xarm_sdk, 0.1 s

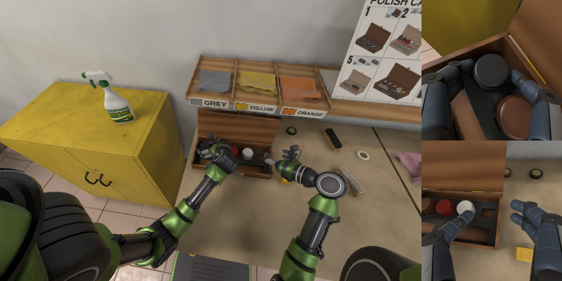R 502 -205 944, 81 14 -58, 17 -99 0, 58, tips 0 -38 145, 12 37 147, -12 37 147. L 562 101 845, 41 62 -67, 84 -55 0, 51, tips 0 35 145, 12 -34 147, -12 -33 147. Base. Camera 105 10 1531, 59 9 -80, 14 -99 0
right.set_servo_cartesian([501.8, -204.8, 944.1, -179.9, -54.9, 9.8])
right.set_gripper_position(389)
right.move_thumb(0.0, -37.9, 145.4)
right.move_index(11.5, 36.7, 146.8)
right.move_middle(-11.5, 37.0, 146.7)
left.set_servo_cartesian([562.1, 101.3, 845.2, -179.8, -48.2, 56.6])
left.set_gripper_position(345)
left.move_thumb(0.0, 34.7, 145.5)
left.move_index(11.5, -34.1, 146.7)
left.move_middle(-11.5, -33.1, 146.7)
base.move(0.0, 0.0, 0.0)

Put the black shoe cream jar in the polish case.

right.set_servo_cartesian([501.9, -204.8, 944.1, -180.0, -54.9, 9.9])
right.move_thumb(0.0, -37.7, 145.5)
right.move_index(11.5, 37.2, 146.9)
right.move_middle(-11.5, 37.3, 146.8)
left.set_servo_cartesian([562.0, 101.7, 844.7, -179.9, -48.2, 56.6])
left.set_gripper_position(375)
left.move_thumb(0.0, 36.6, 145.4)
left.move_index(11.5, -35.5, 146.5)
left.move_middle(-11.5, -36.4, 146.6)
base.move(-0.1, 0.0, 0.0)
